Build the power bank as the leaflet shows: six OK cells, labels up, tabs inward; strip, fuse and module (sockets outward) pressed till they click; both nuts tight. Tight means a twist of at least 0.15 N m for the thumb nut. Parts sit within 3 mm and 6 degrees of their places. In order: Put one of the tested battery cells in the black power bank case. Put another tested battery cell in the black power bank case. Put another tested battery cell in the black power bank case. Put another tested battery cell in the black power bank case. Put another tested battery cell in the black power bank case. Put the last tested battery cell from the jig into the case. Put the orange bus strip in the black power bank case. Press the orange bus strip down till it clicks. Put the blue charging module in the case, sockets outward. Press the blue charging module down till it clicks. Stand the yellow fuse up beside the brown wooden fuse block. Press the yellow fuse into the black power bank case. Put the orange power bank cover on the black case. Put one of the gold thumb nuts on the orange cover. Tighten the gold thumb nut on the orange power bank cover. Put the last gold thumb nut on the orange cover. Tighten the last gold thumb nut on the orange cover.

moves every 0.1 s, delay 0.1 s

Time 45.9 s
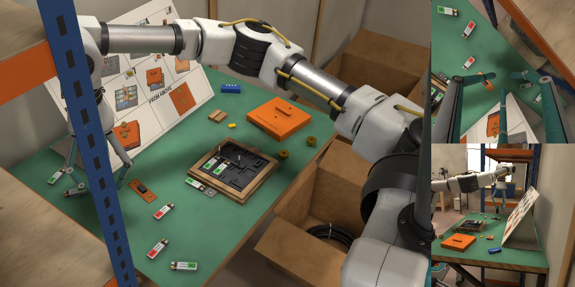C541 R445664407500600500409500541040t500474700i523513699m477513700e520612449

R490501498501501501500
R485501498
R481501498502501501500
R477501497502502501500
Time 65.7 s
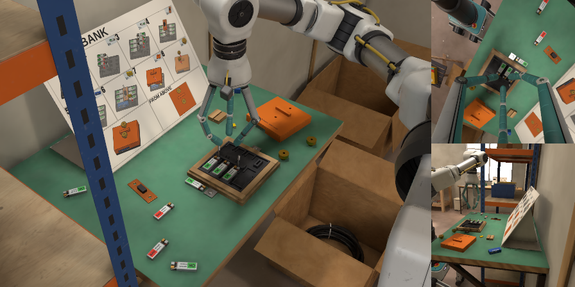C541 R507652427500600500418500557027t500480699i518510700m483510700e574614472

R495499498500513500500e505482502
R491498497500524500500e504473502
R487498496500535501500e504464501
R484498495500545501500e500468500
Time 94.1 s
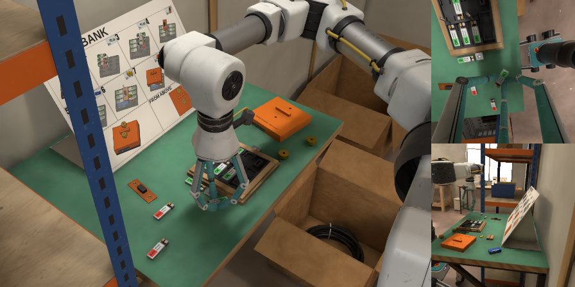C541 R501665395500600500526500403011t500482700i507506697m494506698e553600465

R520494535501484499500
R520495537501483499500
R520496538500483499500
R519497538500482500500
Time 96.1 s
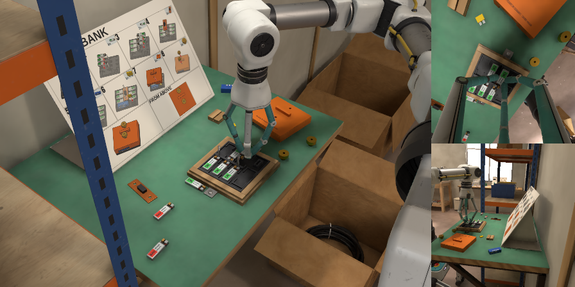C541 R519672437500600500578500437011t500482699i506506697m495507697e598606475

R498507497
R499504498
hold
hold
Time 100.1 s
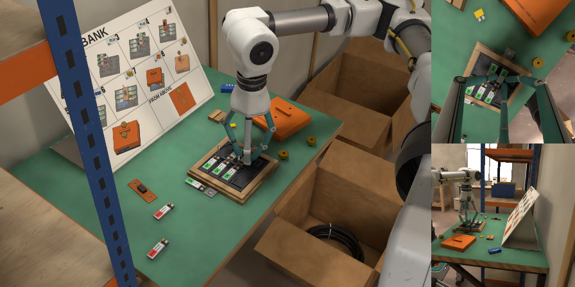C541 R519675436500600500579500439016t500479699i509508697m492508697e598607475

hold
R500499499
Ri501500500m499500500
R500497499
R500495499
R500490498t500499500
R501485498t500500501i503501501m495502501
R501481498t500502500i505502501m493502501
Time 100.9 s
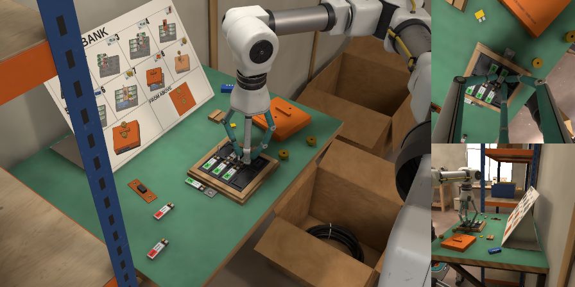C541 R518674436500600500579500438018t500478699i509508697m492508697e598607475

R500479499i506502502m493502502
R499478499
R498479499500499500500i503500501m498500501
R495483497500493500500
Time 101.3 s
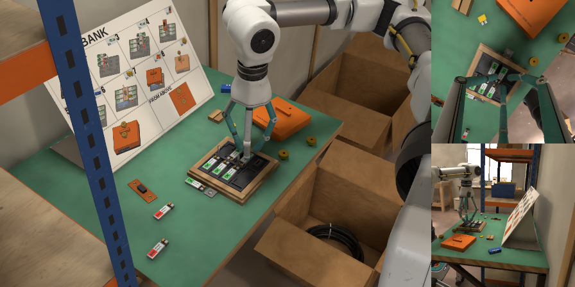C541 R519669436500600500579500438025t500480699i515510699m484510699e598605475

R493487495500486500500m499500500e493494500
R489491492500480500500
R486495491500476500500
R485497490500475500500
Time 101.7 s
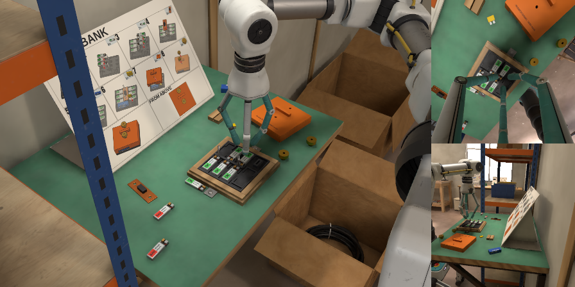C541 R517664436500600500585500448027t500480699i517509699m483510700e595603475

R484498490501475500500
R484498490501475500500
R484498490500475500500
R485498491500474500500
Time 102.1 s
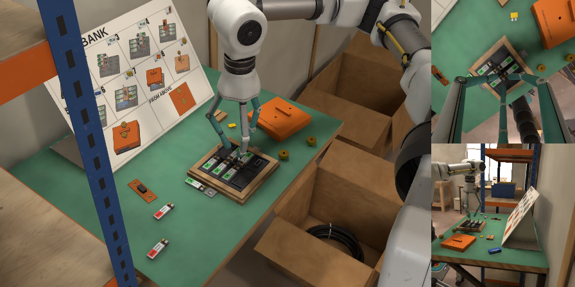C541 R512664433500600500595500470027t500480699i517509699m483510700e588603475

R485498491500474501500
R485498490500474501500
R485498490500475501500
R484498490500475500500e483497497
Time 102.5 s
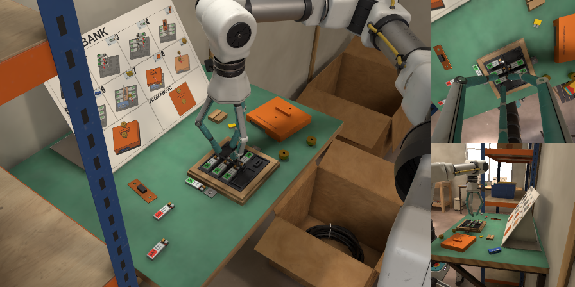C541 R507663430500600500600500501027t500480699i517509699m483510700e583603474

R484499490500475500500
R483501490500475500500
R483503490500475500500
R482506489500475500500
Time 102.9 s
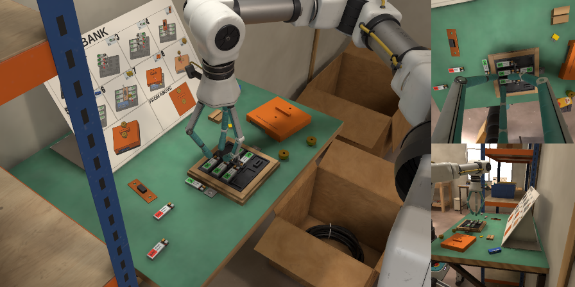C541 R502663428500600500597500525027t500480699i517509699m483510700e576603473

R481507489500475500500
R480508488500474501500
R480508488500474501500
R481508489500474501500
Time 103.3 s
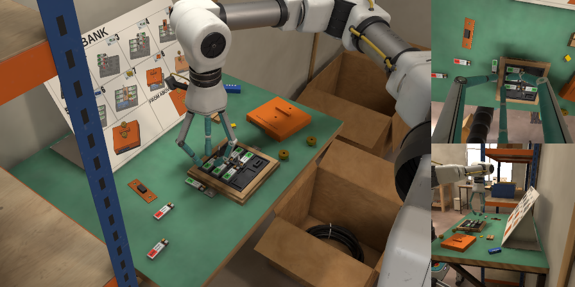C541 R496666425501600500585500553027t500480699i517509699m483510700e570604471

R483508490500475500500
R485510491500478500500
R487511492500482500500
R491514493
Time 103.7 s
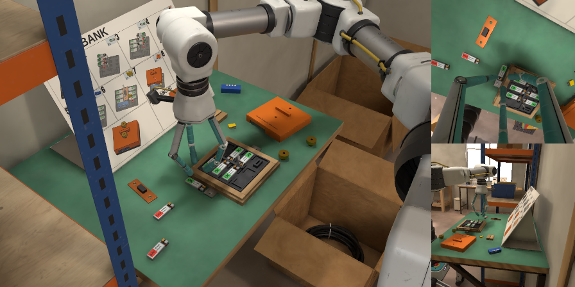C541 R490669422501600500567500574027t500480699i517509699m483510700e563606470

R494515495501494501500
R497515497
R499513499
R500510499500500500500
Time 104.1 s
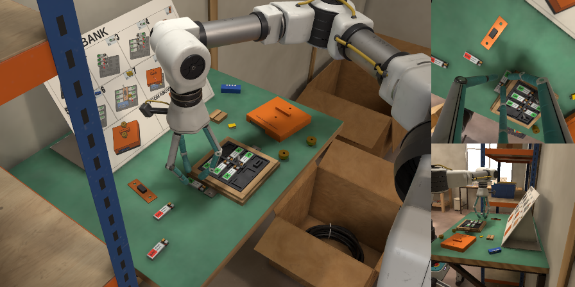C541 R487674420500600500559500580027t500480699i517509699m483510700e561608469

R500507499
hold
hold
R501500498
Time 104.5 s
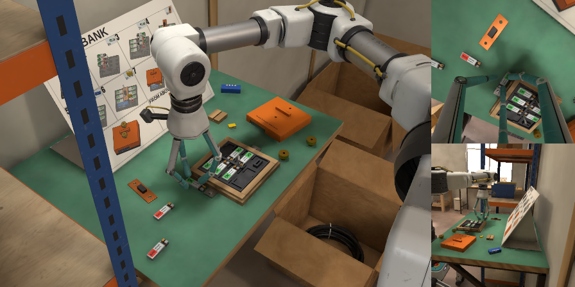C541 R487677421500600500559500581027t500480699i517509699m483510700e561609469

hold
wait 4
R500500499
R500501499
R500503499
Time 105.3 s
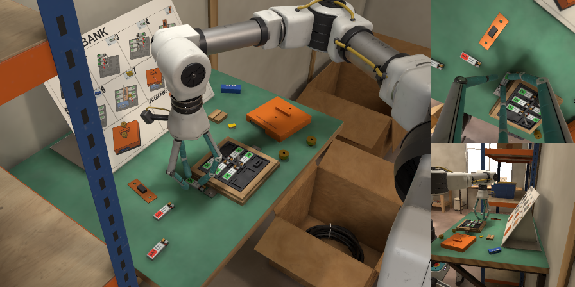C541 R487677420500600500559500580027t500480699i517509699m483510700e561609469

R500503498
R500503498
R500502498
R498501497
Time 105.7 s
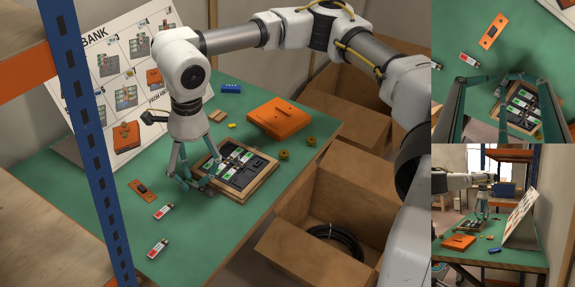C541 R487678420500600500559500580027t500480699i517509699m483510700e561610469

R497501496
R495501495
R495501495
R495500495
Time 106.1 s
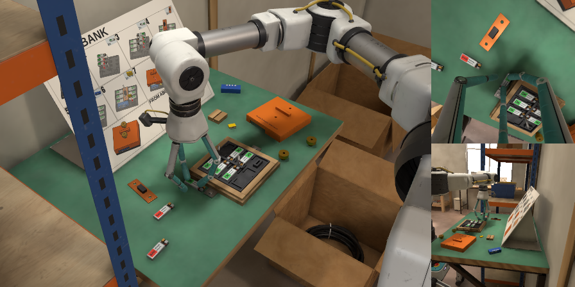C541 R486678420500600500559500580026t500480699i516509699m483510699e560610468

R495501494i501501501
R495501494i502501501m499499501
R495501494
R495501495
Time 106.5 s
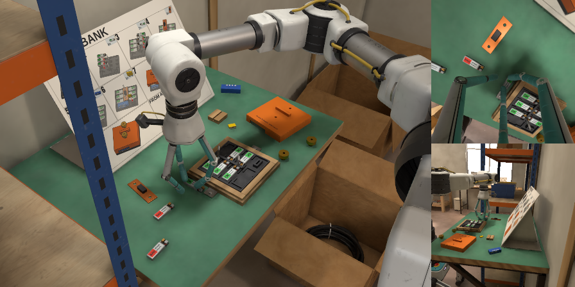C541 R485678418500600500559500580027t500480699i516511699m483511699e558610468

R495501495i502499501
R496501495m499498501
R497501496i502500501
R498500497
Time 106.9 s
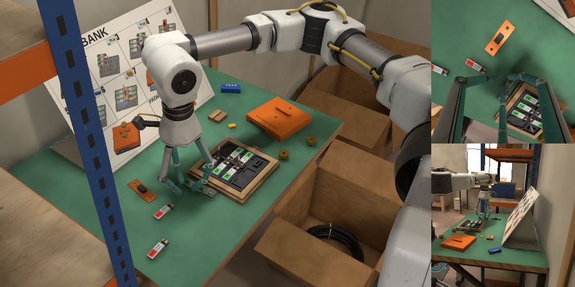C541 R483679417500600500559500580027t500480699i517509700m482509700e556610467

R498499497m501501499
Ri500500499
Ri499500499
hold
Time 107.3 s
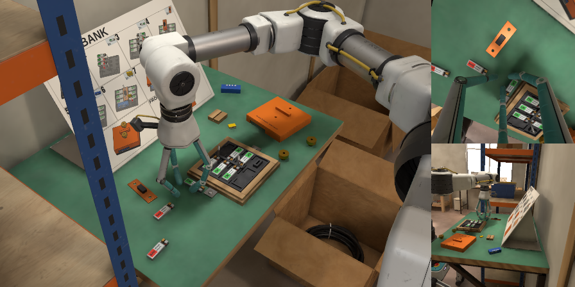C541 R482679417500600500559500580027t500480699i518510700m483509700e555610466

hold
R500498499
R500497499
R500496499
R500495499
R502495500
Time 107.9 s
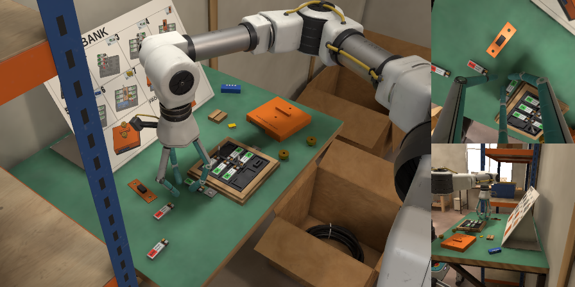C541 R482678417500600500559500580027t500480699i517510699m483510699e555610466

R505495502
R508497505e511496505
R510498507
R511499508
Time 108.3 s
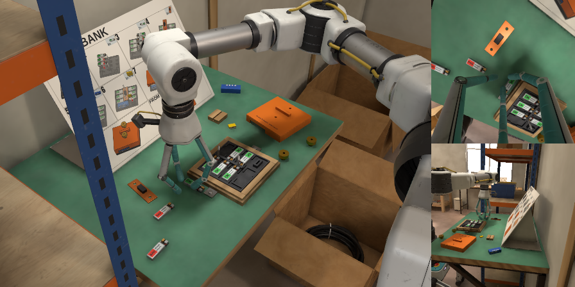C541 R484677418500600500559500580027t500480699i517510699m483510699e557610467

R511499507
R509501505
R506502502
R503503501
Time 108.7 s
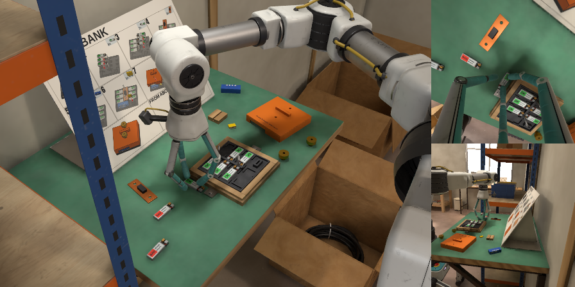C541 R487678420500600500559500580027t500480699i517510699m483510699e561609469

R501504500
R500503499
R500503498
hold
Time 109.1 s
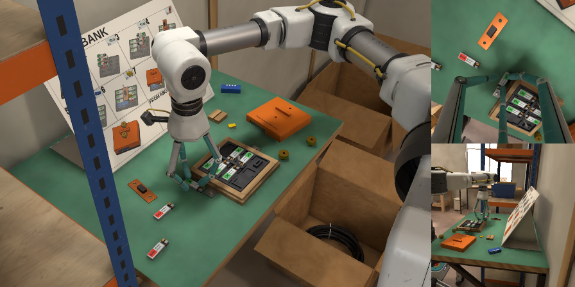C541 R487678421500600500559500580027t500480699i517509699m483510699e561609469

R500503499i500501501
hold
Rm500501501
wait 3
R500502499m500501501
R500500499
R500498499
R500496499i501501501m500501501
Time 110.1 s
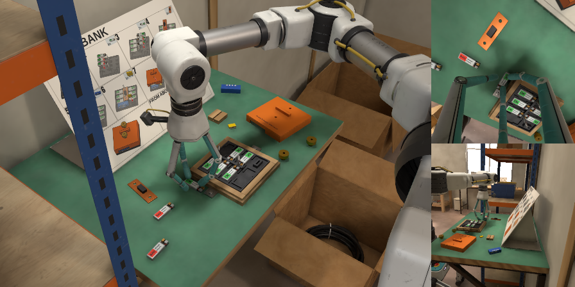C541 R487678421500600500559500580027t500480699i517510699m483510699e561609469

R501495498i501501501
R501494498
Rm500499500
Ri500499499m500499499
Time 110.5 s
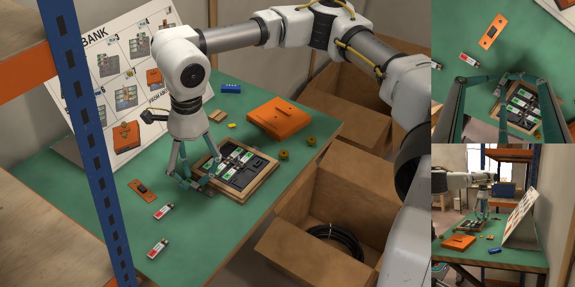C541 R487677421500600500559500580028t500480699i518511700m482511700e561609469

R500498499
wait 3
R500499498t500494500i505503500m495503500
Rt500488500i510506500m490506500
R500499497t500484500i514508500m486508500
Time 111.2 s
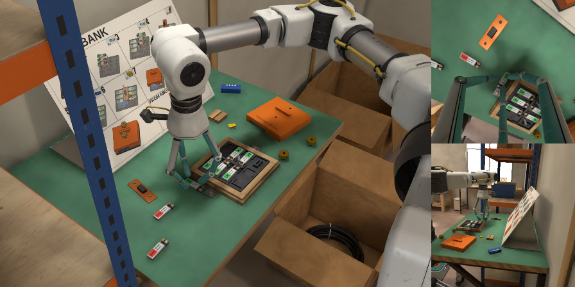C541 R487677421500600500559500580028t500480699i518510699m482510699e561609469

R499499497t500488500i511507500m489507500
R499499496499500499500
R499499496
R498499495
